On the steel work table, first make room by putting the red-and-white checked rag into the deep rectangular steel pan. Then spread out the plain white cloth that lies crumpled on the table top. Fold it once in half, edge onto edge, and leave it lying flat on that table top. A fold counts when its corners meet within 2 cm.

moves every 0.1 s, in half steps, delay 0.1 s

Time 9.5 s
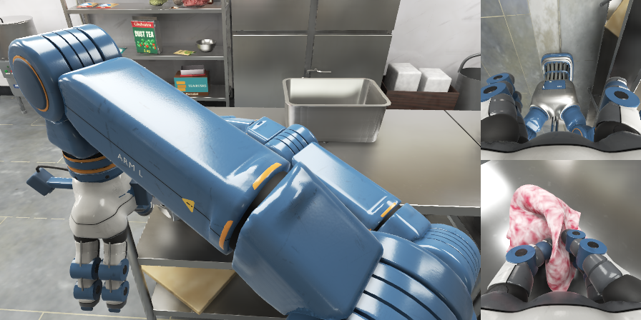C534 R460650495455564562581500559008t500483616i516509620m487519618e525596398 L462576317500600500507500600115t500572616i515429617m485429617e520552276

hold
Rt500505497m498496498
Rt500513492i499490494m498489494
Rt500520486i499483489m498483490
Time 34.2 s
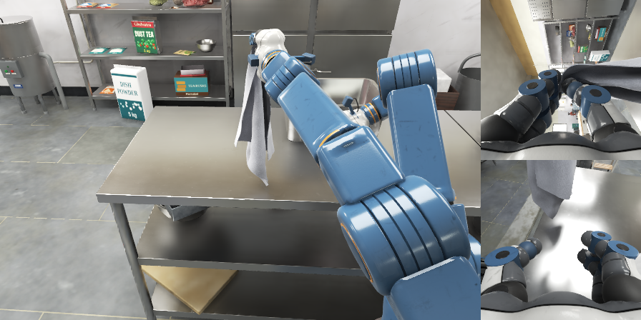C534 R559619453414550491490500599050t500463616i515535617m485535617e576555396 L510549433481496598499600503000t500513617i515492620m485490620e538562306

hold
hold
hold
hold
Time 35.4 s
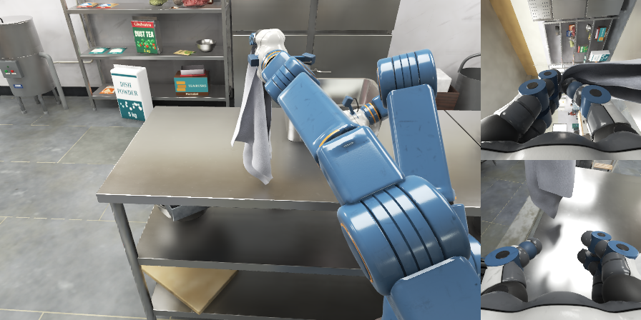C534 R559619453414550491490500599050t500463616i515535617m485535617e576555396 L510549433481496598499600503000t500513617i515492620m485490620e538562306

hold
hold
hold
hold
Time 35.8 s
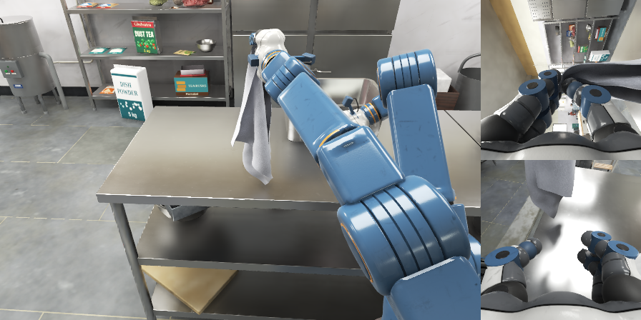C534 R559619453414550491490500599050t500463616i515535617m485535617e576555396 L510549433481496598499600503000t500513617i515492620m485490620e538562306

hold
hold
hold
hold
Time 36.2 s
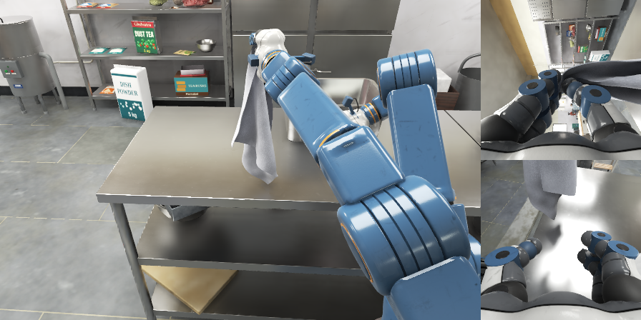C534 R559619453414550491490500599050t500463616i515535617m485535617e576555396 L510549433481496598499600503000t500513617i515492620m485490620e538562306

hold
hold
hold
hold
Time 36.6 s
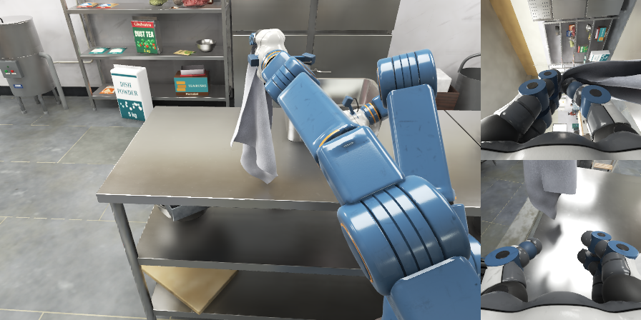C534 R559619453414550491490500599050t500463616i515535617m485535617e576555396 L510549433481496598499600503000t500513617i515492620m485490620e538562306

hold
hold
hold
hold
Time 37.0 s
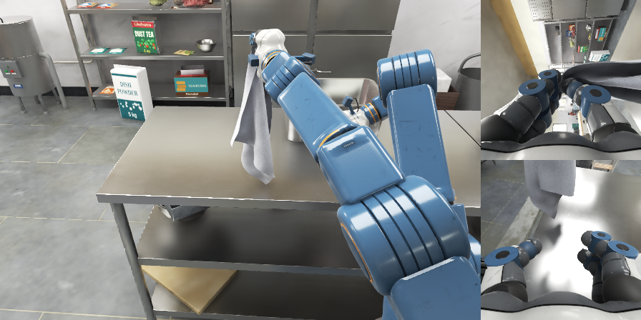C534 R559619453414550491490500599050t500463616i515535617m485535617e576555396 L510549433481496598499600503000t500513617i515492620m485490620e538562306

hold
hold
hold
hold
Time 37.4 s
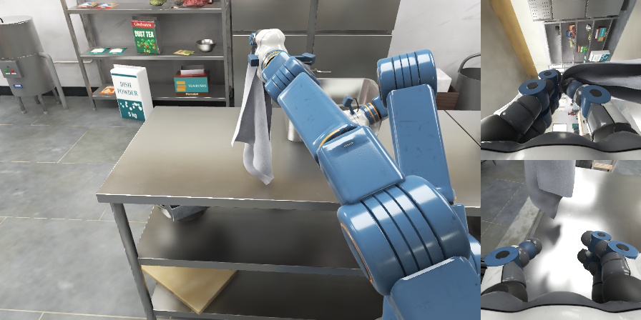C534 R559619453414550491490500599050t500463616i515535617m485535617e576555396 L510549433481496598499600503000t500513617i515492620m485490620e538562306

hold
hold
hold
hold
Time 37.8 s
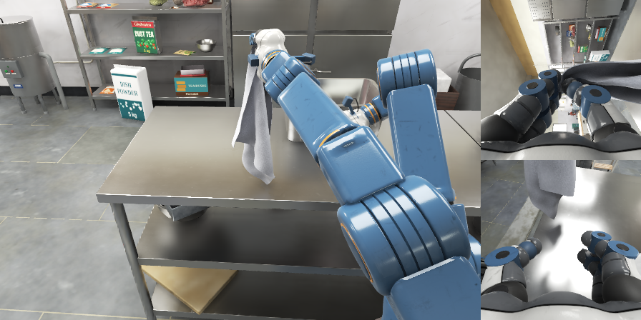C534 R559619453414550491490500599050t500463616i515535617m485535617e576555396 L510549433481496598499600503000t500513617i515492620m485490620e538562306

hold
hold
hold
hold
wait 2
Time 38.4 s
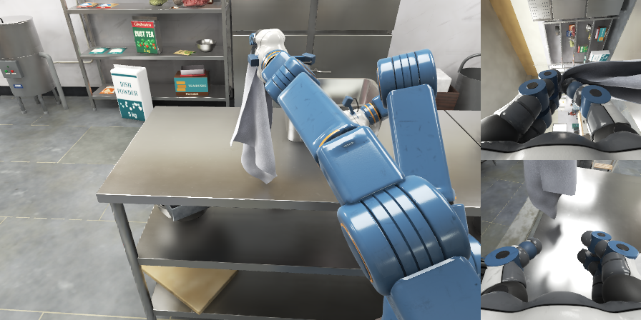C534 R559619453414550491490500599050t500463616i515535617m485535617e576555396 L510549433481496598499600503000t500513617i515492620m485490620e538562306

hold
hold
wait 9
R493500495500508502500t500505500i500495500m500495500
R484500487500516502500t500506498i500495499m500495499
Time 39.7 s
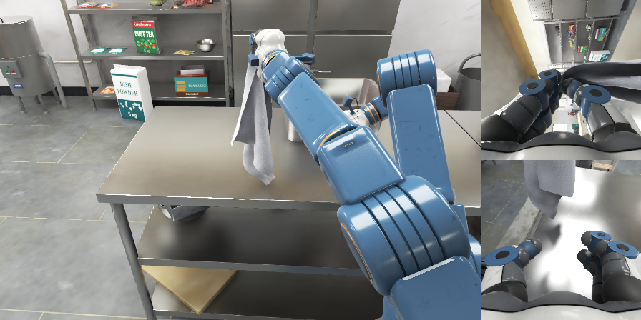C534 R559619453414550491490500599050t500463616i515535617m485535617e576555396 L510549433481496598499600503000t500513617i515492620m485490620e538562306

R478498479500522500500t500502500i500498500m500498500
R472498476500526500500t500503499i500497499m500497499
R470498476500526500500t500510497i500492498m500492498
R472500476500526500500t500502500i500499500m500498500
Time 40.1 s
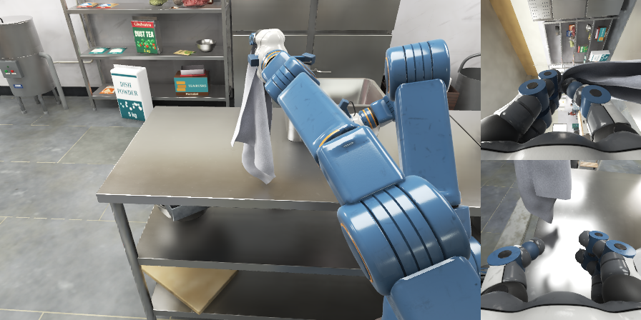C534 R554619449413549505506500600043t500467615i515532617m485532617e576548388 L509549433481496598499600503000t500513617i515492620m485490620e538562306

R472500476502528502500t500506498i500495499m500494499
R472498474502528502500t500496502i500502501m500502501
R472498474500528500500
R472500476500528500500
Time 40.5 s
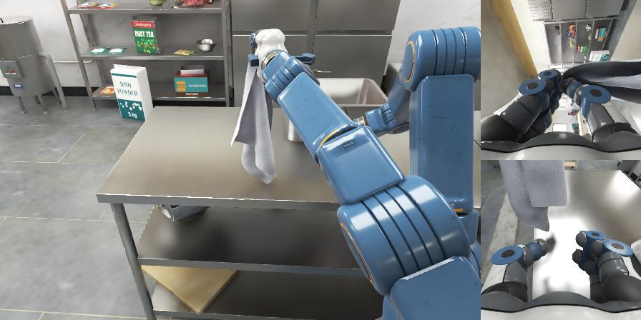C534 R548619443416548524527500596033t500472614i515528616m485527616e579539377 L510549433481496598499600503000t500513617i515492620m485490620e538562306

R472500476500526500500
R472500476500526500500
R472498476500528502500
R470498476502528502500m500501500
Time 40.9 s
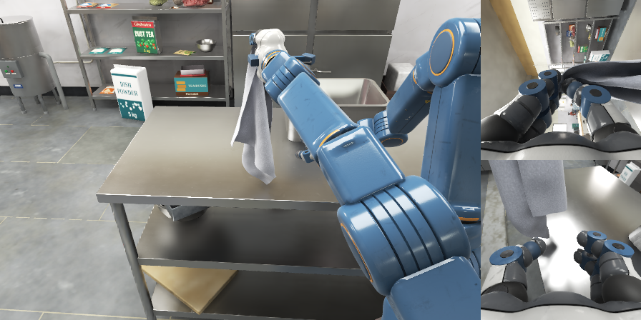C534 R542620438422548541547500589039t500468616i515530617m485530617e583534365 L510549433481496598499600503000t500513617i515492620m485490620e538562306

R472500476502528500500
R474500477500526500500
R478500479500522502500
R484500487500516500500
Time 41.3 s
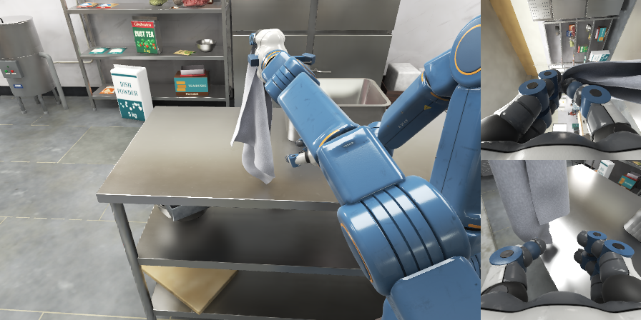C534 R535619432432547557564500577039t500468616i515530617m485530617e587532358 L510549433481496598499600504000t500513617i515492620m485490620e538562306

R493500495500508500500
hold
hold
hold
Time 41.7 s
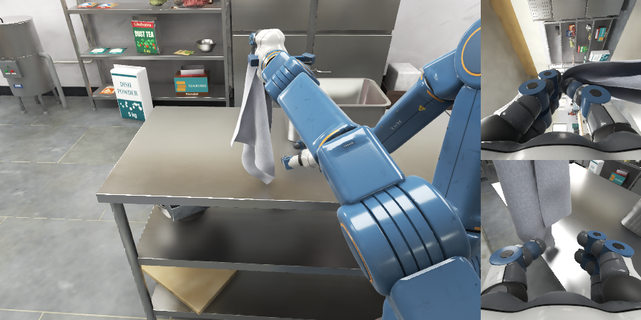C534 R533620430437547562570500572040t500468616i515530617m485531617e587532356 L510549433481496598499600503000t500513617i515492620m485490620e538562306

hold
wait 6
R502500502 L500500500500496500500
R501500506 L500500500500490500500e514492501
R502498513 L504498501500484500500e524490505
